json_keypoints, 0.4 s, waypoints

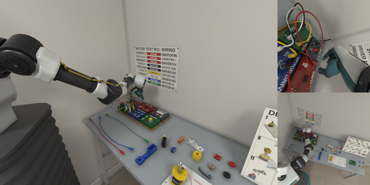R 510 -612 98, 16 -36 -92, 91 41 0, 18, tips 15 24 124, 15 70 125, 7 43 74, -10 40 66, -22 39 59. Base. Camera -463 -476 580, 91 -11 -41, -15 -99 -7
{"arm": {"points": [491.0, -568.9, 207.8, 492.9, -620.1, 97.7, 527.4, -604.8, 97.6], "thumb": [14.8, 23.7, 124.5], "index": [15.2, 69.9, 125.3], "middle": [6.7, 43.2, 74.4], "ring": [-10.0, 40.0, 65.9], "little": [-21.6, 38.9, 59.3]}, "base": [0.0, 0.0, 0.000]}

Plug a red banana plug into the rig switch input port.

{"arm": {"points": [489.5, -569.5, 205.4, 492.0, -621.1, 95.6, 526.2, -605.5, 95.4], "thumb": [14.6, 23.9, 124.3], "index": [15.1, 69.9, 125.3], "middle": [6.6, 42.9, 73.7], "ring": [-10.0, 39.9, 65.9], "little": [-21.1, 39.6, 58.6]}, "base": [-0.1, 0.1, 0.000]}
